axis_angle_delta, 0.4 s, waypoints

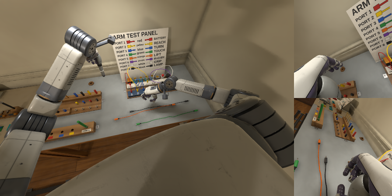R 446 -216 112, -5 20 -98, 66 74 12, 11, tips 18 28 107, 17 65 108, 7 43 74, -10 40 66, -21 39 60. L 625 -13 356, 0 0 -100, -100 0 0, 96, tips 15 12 123, 21 -106 124, 4 -106 125, -13 -107 122, -28 -104 102. Base. Camera 112 -32 741, 48 -25 -84, -46 -89 0

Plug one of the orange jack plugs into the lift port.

right position: 0.2 8.0 -1.4; rotation: 0.18 0.48 -0.86 25.7; gripper: 1.2; thumb: 0.0 0.0 0.0; index: 0.0 0.0 0.0; middle: 0.0 0.0 0.0; ring: 0.0 0.0 -0.1; little: 0.0 0.0 0.0
left position: 0.0 0.0 0.0; rotation: -0.97 -0.11 -0.21 0.1
base: 0.0 0.0 0.0
